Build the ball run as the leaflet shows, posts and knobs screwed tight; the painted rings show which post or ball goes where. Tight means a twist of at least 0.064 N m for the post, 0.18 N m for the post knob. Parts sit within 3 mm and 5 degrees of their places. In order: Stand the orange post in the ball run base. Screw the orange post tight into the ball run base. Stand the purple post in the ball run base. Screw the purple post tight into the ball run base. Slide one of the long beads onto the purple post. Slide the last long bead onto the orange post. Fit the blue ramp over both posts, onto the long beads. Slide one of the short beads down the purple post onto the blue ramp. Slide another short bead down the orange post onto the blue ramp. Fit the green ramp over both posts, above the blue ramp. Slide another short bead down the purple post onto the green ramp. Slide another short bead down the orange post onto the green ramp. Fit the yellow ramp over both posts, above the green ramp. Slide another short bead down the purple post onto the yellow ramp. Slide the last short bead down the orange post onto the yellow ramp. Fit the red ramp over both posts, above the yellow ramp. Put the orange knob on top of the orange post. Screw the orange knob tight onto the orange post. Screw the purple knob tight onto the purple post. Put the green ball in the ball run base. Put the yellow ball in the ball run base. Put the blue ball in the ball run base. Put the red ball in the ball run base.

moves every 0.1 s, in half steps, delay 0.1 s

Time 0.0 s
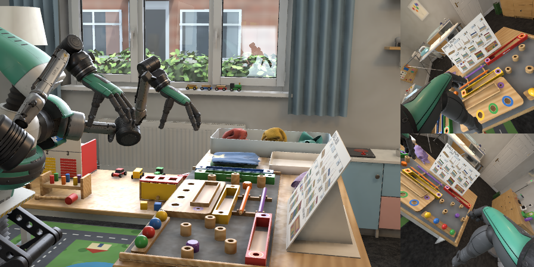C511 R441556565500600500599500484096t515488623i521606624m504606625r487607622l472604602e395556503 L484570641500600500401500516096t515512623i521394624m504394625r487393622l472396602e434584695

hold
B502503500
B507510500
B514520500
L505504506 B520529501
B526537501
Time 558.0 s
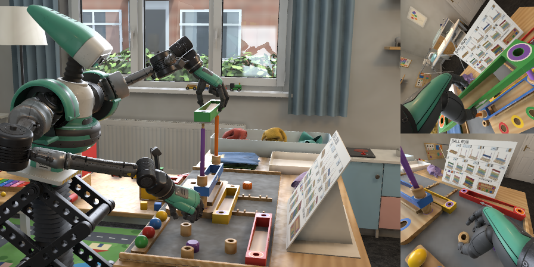C511 R493623573499585553600500501029t515516624i515577625m506544574r490540566l478540559e390564530 L511555653502597525402497520045t516482624i524422625m506422625r490457556l478458551e468525731

R504528505
R502530504
R499536504
R500526503
R502516504
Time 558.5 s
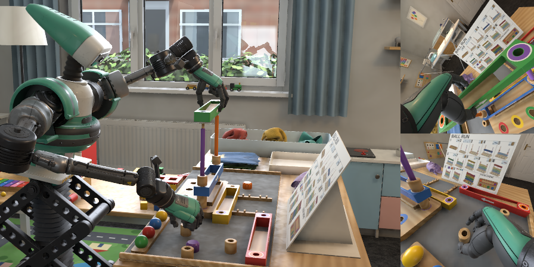C511 R493630573499585553600500502029t515516624i515577625m506544574r490540566l478540559e391565531 L511555653502597525402497520045t516482624i524422625m506422625r490457556l478458551e468524731

R502508504
R502504504498500499500
hold
hold
Rt500503500i500497500
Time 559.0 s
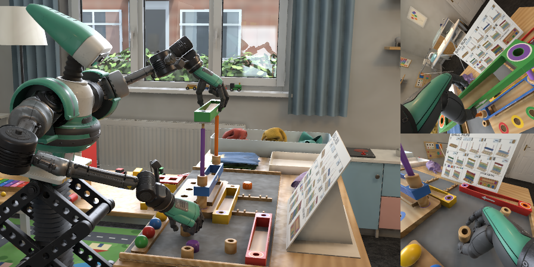C511 R493632573500585553600499502029t515516624i515577625m506544574r490540566l478540559e391566531 L511555653502597525402497520045t516482624i524422625m506422625r490457556l478458551e468524731

Rt500505500i500495500
Rt500505500
Rt500504500i500495500
Rt500504500i500495500
Rt500504500i500495500
Rt500504500i500495500
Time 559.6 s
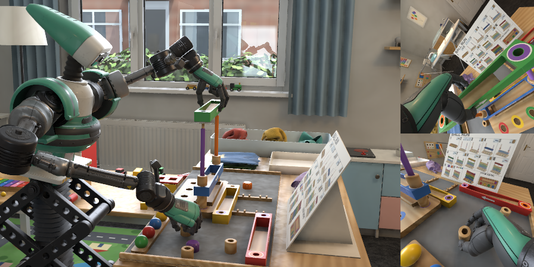C511 R493632573500585553600499502020t515522624i515570625m506544574r490540566l478540559e391566531 L511555653502597525402497520045t516482624i524422625m506422625r490457556l478458551e468524731

Rt500504500i500495500
Rt500501500i500499500
Rt500504499i500495499m500500499r500500499
Rt501509498i501491497m500500497r500500497l500500498
Rt501511497i501489496l501500497
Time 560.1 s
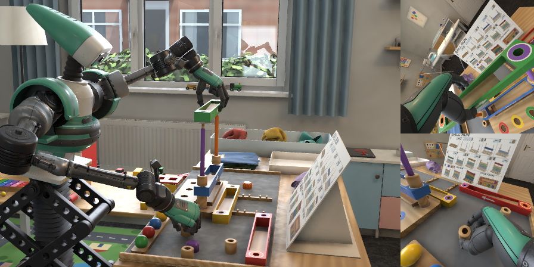C511 R493632573500585553600499502015t515525624i515566626m506544573r490540565l478540559e391566531 L511555653502597525402497520045t516482624i524422625m506422625r490457556l478458551e468524731

Rm500500497r500500497
R503500502t501512497i502489497m500500497r500500497l501501498
R503490502i502489498m500500497r500500497l500500498
R503472502m500500497r500500497l500500498
R502446504
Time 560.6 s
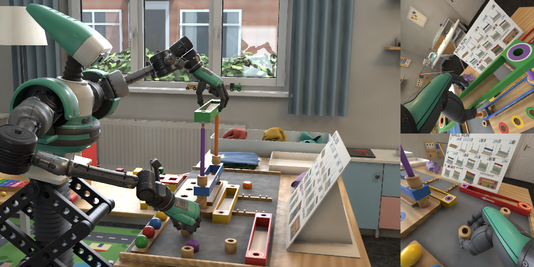C511 R493629573500585553600499501014t515526624i516565625m507544568r490540560l479540555e391565531 L511555653502597525402497520045t516482624i524422625m506422625r490457556l478458551e468524731

R504424505m500500497r500501497l500501498
R506410512
R508404519m500500497l500501498
R510404520
R509406522m500501498r499501499l500501498
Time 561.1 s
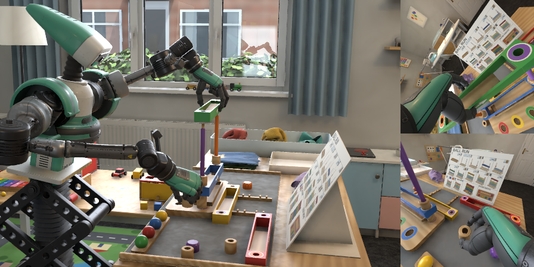C511 R493608575500585552600499501014t515526624i516565625m507544564r491541557l479541552e389560530 L511555653502597525402497520045t516482624i524422625m506422625r490457556l478458551e468524731

R508408523
R508408523
R508408523r500502499 Li498511499
R509408522
R510408523
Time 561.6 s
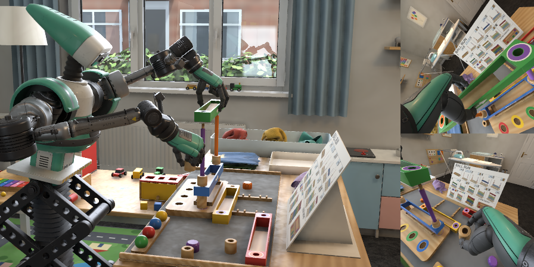C511 R495583580500585552600499501015t515526624i516565625m507545563r490543556l478542551e392558530 L511555653502597525402497520045t516482624i524422626m506422625r490457556l478458551e468524731

R510408523e522486501
R509410522
R508414519
R508436516 L502500501
R507462510
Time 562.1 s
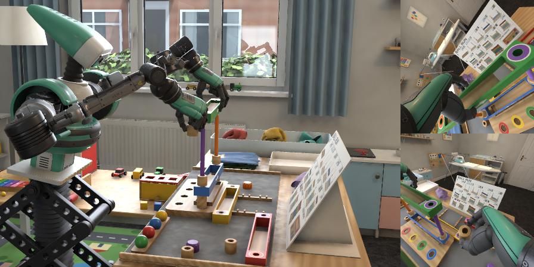C511 R496559585500585553600499501015t515526624i516565625m507545563r490543556l478542551e402556531 L511555653502597525402497520045t516482624i523422626m506422625r490457556l478458551e468524731

R505484506
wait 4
L503502502
hold
L503504502498500499500
hold
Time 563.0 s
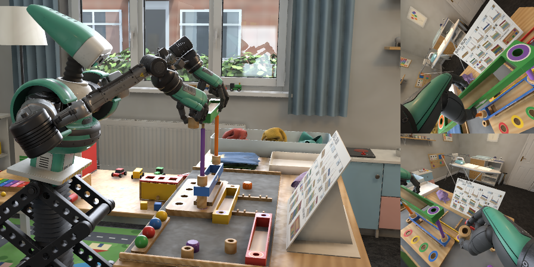C511 R497556586500585553600499502015t515526624i516565625m507545563r490543556l478542551e405555532 L511555653502597525402497520045t516482624i523422626m506422625r490457556l478458551e468525731

L502506501496502499500
hold
hold
L503502500498500499500
hold
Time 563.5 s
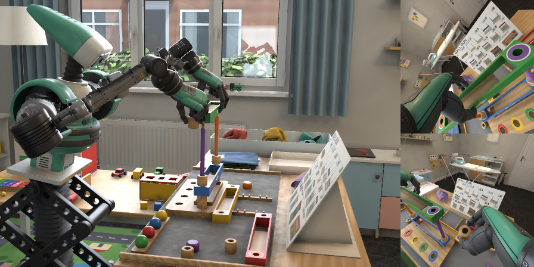C511 R497556586500585553600499502015t515526624i516565625m507545563r490543556l478542551e405555532 L511556653503597523402498521045t516482624i523422626m506422625r490457556l478458551e468525732

hold
hold
L502502504
L502504504t500479496i499512498m500511497
L503506502
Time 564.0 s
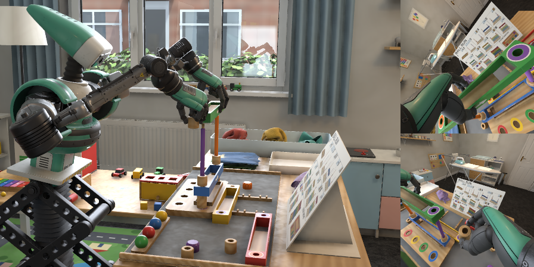C511 R497556586500585553600499501015t515526624i516565625m507545563r490543556l478542551e405555532 L511556653503597522402499521045t516482624i523422626m506422625r490457556l478458551e468525732

L505510504
L503512502
L502512504
L503512502
L503512502
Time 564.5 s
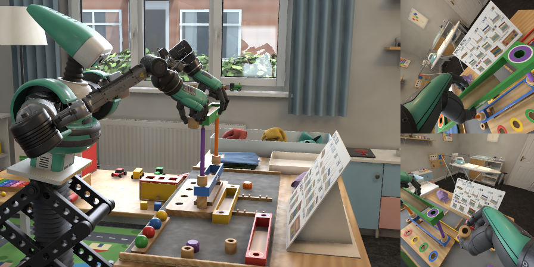C511 R497556586500585553600499502015t515526624i516565625m507545563r490543556l478542551e405555532 L511558653503597522402499521045t514482624i523423626m506422625r490457556l478458551e468526732

L502512501
L503512502
L503512502
L502512501
L502512501
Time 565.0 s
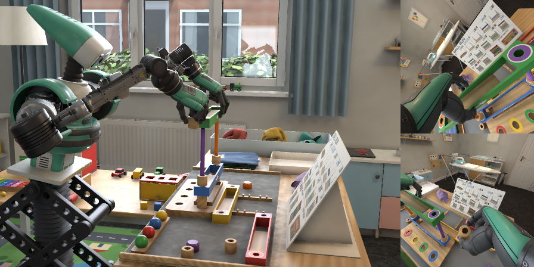C511 R497556586500585553600499502015t515526624i516565625m507545563r490543556l478542551e405555532 L511561653503597522402499520045t514482624i523423626m506423625r490457556l478458551e468528733

L503512502
L503512502
L503512502
L503512502e500492490
L503512502
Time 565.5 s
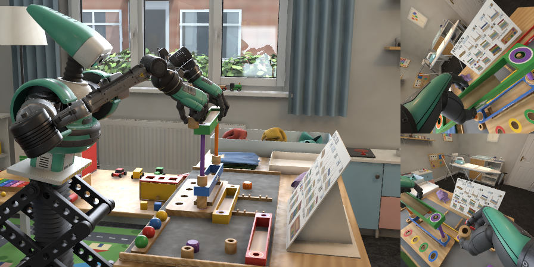C511 R497556586500585553600499501015t515526624i516565625m507545563r490543556l478542551e405555532 L511563653503597522402499520045t515482624i523423626m506423625r490457556l478458551e468528733

L503512502
L503502502
hold
hold
hold
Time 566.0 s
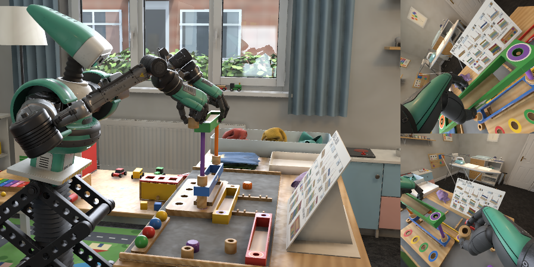C511 R497556586500585553600499502015t515526624i516565625m507545563r490543556l478542551e405555532 L511564653503597522402499520045t515482624i523423626m506423625r490457556l478458551e468528733

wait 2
L503502502
hold
L502506501
L502510501500502503500
L502512501
L503514502502500501500
L502514501502500501500
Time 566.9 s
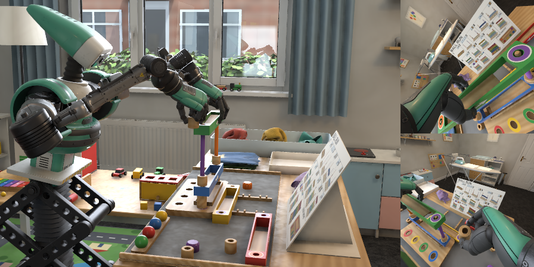C511 R497556586500585553600499502015t515526624i516565625m507545563r490543556l478542551e405555532 L511565653502597522402498521045t515482624i523423626m506423625r490457556l478458551e469529733

L502514501
L502514501
L502514501
L502512501
L502512501
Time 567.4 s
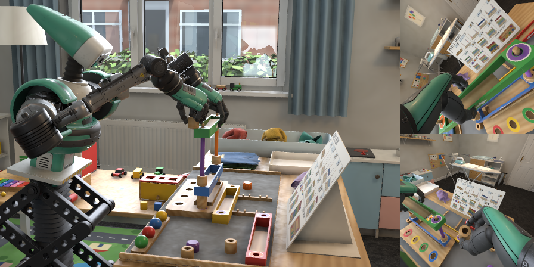C511 R497556586500585553600499502015t515526624i516565625m507545563r490543556l478542551e405555532 L511569653502597523402497521045t515482624i523423626m506423625r490457556l478458551e469530733

L502514501
L503514502
L504514501
L504512501
L502512501
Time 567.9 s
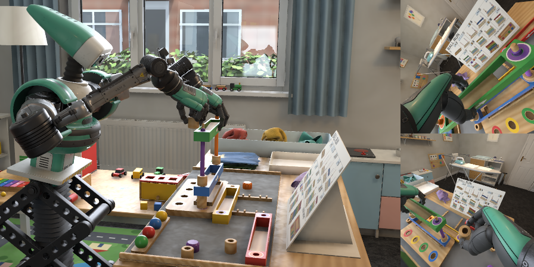C511 R497556586500585553600499502015t515526624i516565625m507545563r490543556l478542551e405555532 L511572653502597523402497521045t515482624i523423626m506423625r490457556l478458551e470532733

L502514501
L503514502
L503514502
L503514502
L503514502
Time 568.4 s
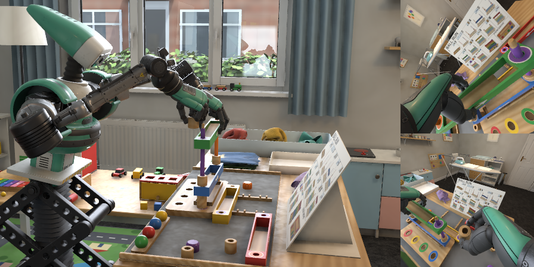C511 R497556586500585553600499502015t515526624i516565625m507545563r490543556l478542551e405555532 L511575653502597523402497521045t515482624i523423626m506423625r490457556l478458551e470533733

L503514502
L502514501
L502514501
L503514502
L503514502
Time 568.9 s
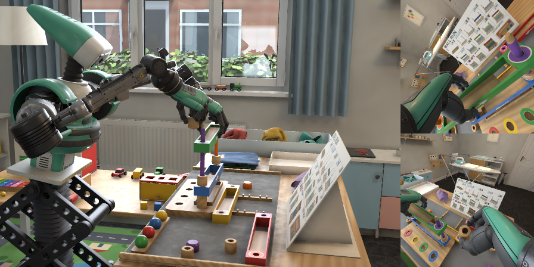C511 R497556586500585553600499502015t515526624i516565625m507545563r490543556l478542551e405555532 L511578653502597523402497521045t515482624i523423626m506423625r490457556l478458551e470534734

L502514501
L502512501
L503510502e502490484
hold
hold
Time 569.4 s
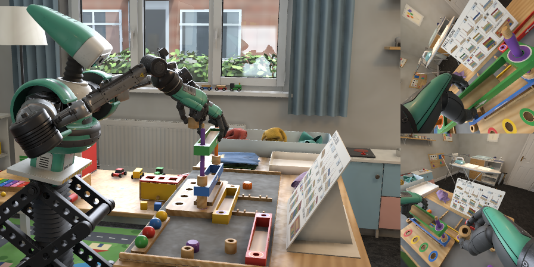C511 R497556586500585553600499501015t515526624i516565625m507545563r490543556l478542551e405556532 L511581653502597523402497521045t515482624i523423626m506423625r490457556l478458551e470535734

L502500501
hold
hold
L502504501
L502508501
L503512502
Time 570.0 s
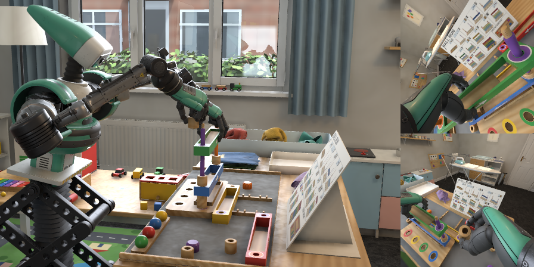C511 R497556586500585553600499502015t515526624i516565625m507545563r490543556l478542551e405556532 L511581653502597523402497521045t515482624i523423626m506423625r490457556l478458551e470534734

L503514502
L503512502
L502512501
L502514501
L503514500
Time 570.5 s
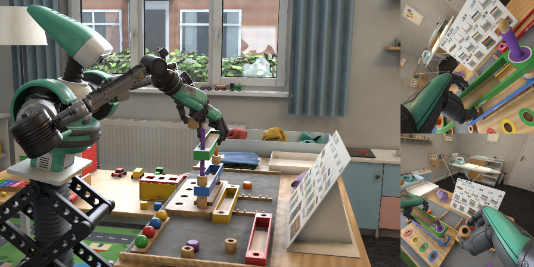C511 R497556586500585553600499502015t515526624i516565625m507545563r490543556l478542551e405556532 L511584653502597523402497521045t515482624i523423626m506423625r490457556l478458551e471536734

L504514501
L503512502
L502512501
L502514501
L504514501
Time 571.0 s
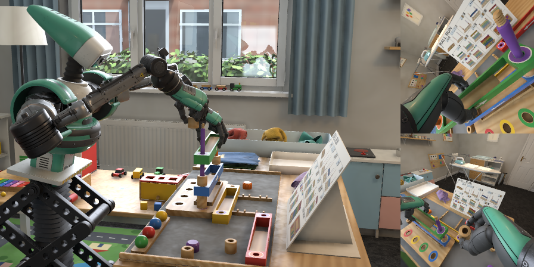C511 R497556586500585553600499502015t515526624i516565625m507545563r490543556l478542551e405556532 L511587653502597523402497521045t515483624i523423626m506423625r490457556l478458551e471537734

L502502501
Li500510498m500509498
L503502502
hold
hold
hold
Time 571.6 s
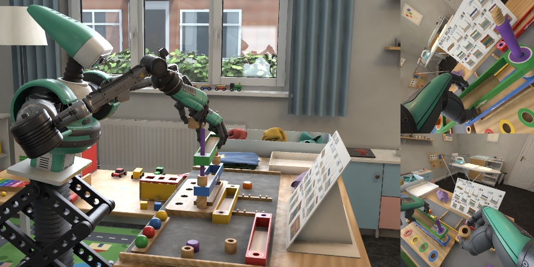C511 R497556586500585553600499502015t515526624i516565625m507545563r490543556l478542551e405556532 L511587653502597523402497521045t515482624i523423625m506423625r490457556l478458551e471537734

L504502501
hold
L503502502499500502500
L503500502496500502500t500477495
L503498502496500502500
L503498502496500502500
L503496502496500502500
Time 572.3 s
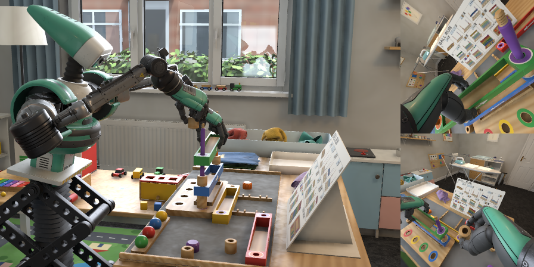C511 R497556586500585553600499501015t515526624i516565625m507545563r490543556l478542551e405556532 L511587653501598521402496520045t515483625i523423625m506423625r490457556l478458551e471538734

L502496501496500502500
L502496501496500502500
hold
hold
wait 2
Rt500511498i501488496
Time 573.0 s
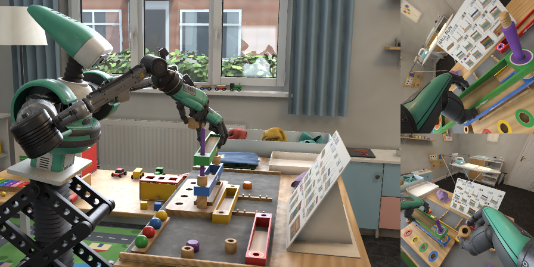C511 R497556586500585553600499502015t515526624i516565625m507545563r490543556l478542551e405556532 L511587653499598519402496520045t515482625i524423625m506423625r490457556l478458551e471538736

hold
hold
L502502501
hold
hold
hold
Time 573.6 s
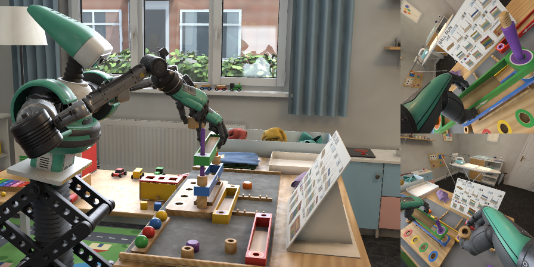C511 R497556586500585553600499502015t515525624i515564625m507545563r490543556l478542551e405556532 L511587653500598519402496520045t515482624i524423625m506423625r490457556l478458551e471538736

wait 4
L502502501500500500500t500484497i499508499m500507499
Lt500495500i500502500m500502500
Lt500501500i500499500m500499500
Lt500501500i500499500m500499500
Lt500502500i500498500m500498500
Lt500502500i500498500m500498500
Lt500507500i500494500m500494500r500501502l500501501
Lt500510500i500491500m500491500r500502504l501502503
Li500494500m500493500r500504505l501502506
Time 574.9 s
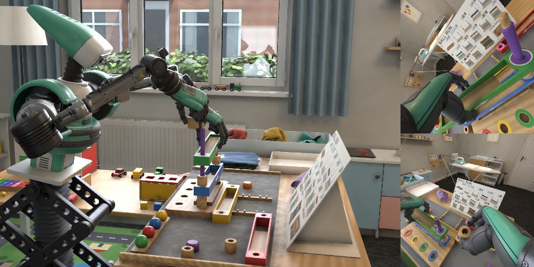C511 R497556586500585553600499501015t515525624i515564625m507545563r490543556l478542551e405556532 L511587653500598519402496520057t515489625i524417626m506417625r490457557l478459552e471538735

Li500497500r500501506l500500504
Lt500501500r500500504l500500502
Lr500499503l500500502
Lr500500502
Rt501513497i502490497 Lr500500502
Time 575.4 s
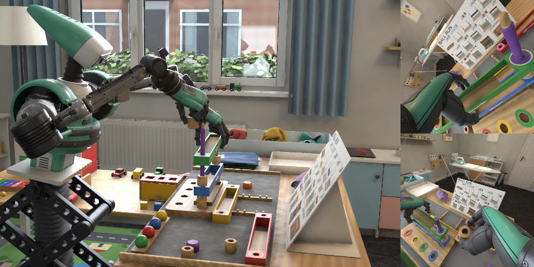C511 R497556586500585553600499502015t515525624i515564625m507545563r490543556l478542551e405556532 L511587653500598519402496520068t515495625i524412626m506412625r490459564l478460558e471538735

L502502504l500500501
L504500508r500500501
L505500514
L507500520503500500500l501501501
L507502528504500498500
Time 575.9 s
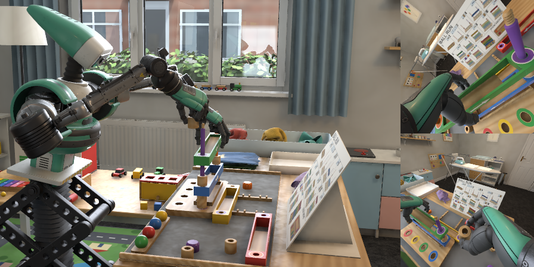C511 R497556586500585553600499502015t515525624i516565625m507545563r490543556l478542551e405556532 L511587655500598519402496520068t515495625i524412626m506412625r490459566l478460559e470538737

L507504530505500496500
L509506532507498498500
L510504533507498498500
L510504533506500499500
L509504532504500498500
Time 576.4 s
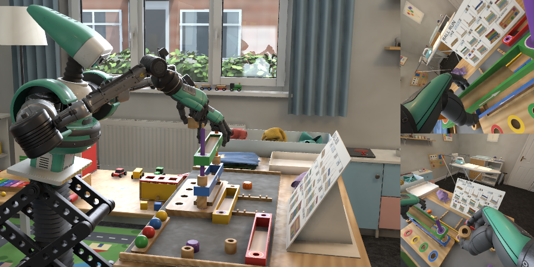C511 R497556586500585553600499502015t515525624i516565625m507545563r490543556l478542551e405556532 L513587663502597525402497519068t515495625i524412626m506412625r490459566l479461560e468539742

L508504529504500498500
L506502522504498498500
L505502514
L504504508
hold
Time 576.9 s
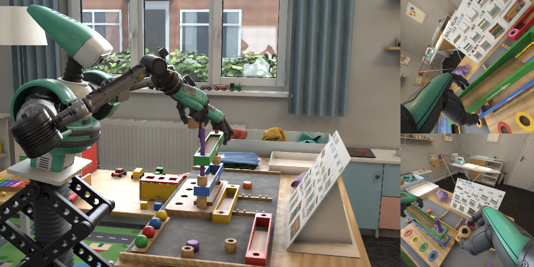C511 R497556586500585553600499502015t515525624i516565625m507545563r490543556l478542551e405556532 L514587668503596527402498518068t515495625i524412626m506412625r490459566l479461560e467539745

hold
hold
L502502501
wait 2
Lt500502500m500501500
Lt500497500i500504500m500505500
hold
Li500504500m500505500
Lt500497500i500504500m500505500
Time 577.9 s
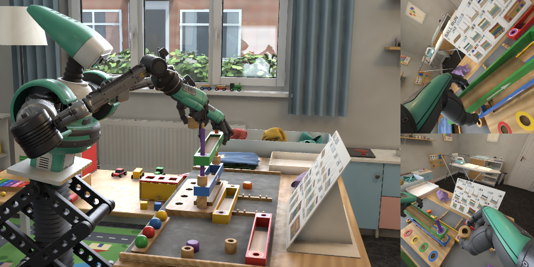C511 R497556586500585553600499502015t515525624i516565625m507545563r490543556l478542551e405556532 L514587668503596527402498518063t515493625i524415626m506415625r490459566l479461560e467539745

Li500504500m500505500
Lt500497500i500505500m500505500
Lt500497500i500505500m500505500
Lt500497500i500505500m500505500
Lt500497500i500505500m501500500
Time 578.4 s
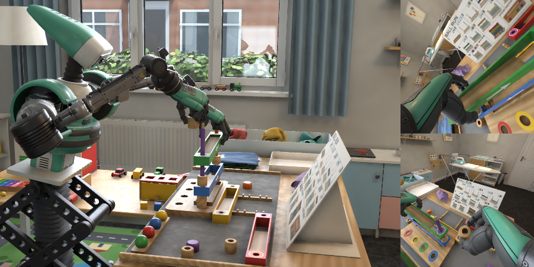C511 R497556586500585553600499502015t515525624i516565625m507545563r490543556l478542551e405556532 L514587668503596527402498518053t515489625i524422626m506422625r490459566l479461560e467539745

Lt500496500i500501500m500499500
Lt500495500
Lt500495500
Lt501495499i500505499m500504499
Lt501484497i499511498m500510498r500500498l500500498
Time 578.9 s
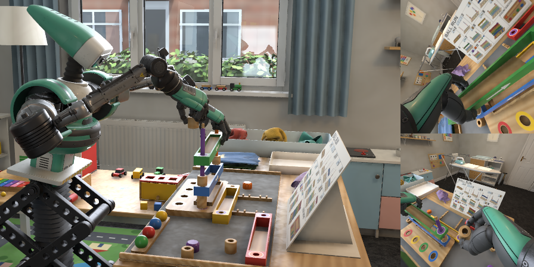C511 R497556586500585553600499502015t515525624i516565625m507545563r490543556l478542551e405556532 L514587668503596527402498518046t515484624i524423625m506423625r490459565l479461559e467539745

Lt502473494i499516497m500515496r500500497
Lt502470493i498517497m500515496l501500497
Lt503469492i498518496m500515495r500500497
Lr500500497l501499497
hold
Lm499515496r500500497l500500498
L502504501l500500498
Rt502513497i501490498
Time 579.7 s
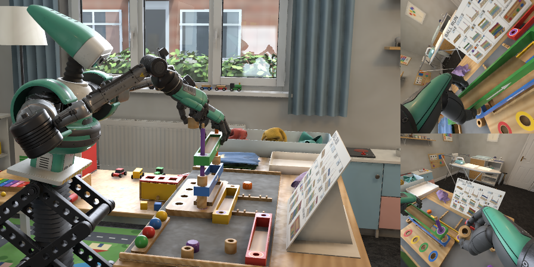C511 R497556586500585553600499502015t515525624i516565625m507545563r490543556l478542551e405556532 L514587668503596527402498518044t515483624i524424625m506424625r490460560l479460554e467539745

L502506504497500500500r500499498l500499498
L502508504
L502508504497500500500
L503508502497500500500r499499499l500499499
L503508502496500502500e502494494
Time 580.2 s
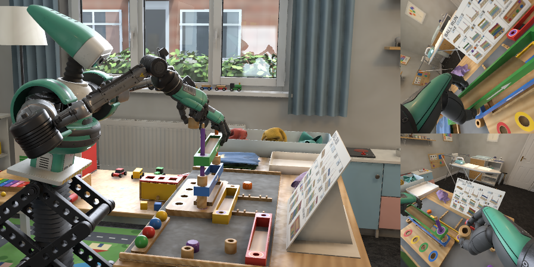C511 R497556586500585553600499501014t516526624i515566626m507545563r490543556l478542551e405556532 L514588668503597525402498519044t515483624i523424625m506424625r490459557l479459552e467540746

L503506502e502492494
L503506502497500500500t502470492r500499499e503494492
L502506501497500500500
hold
Rt500511498
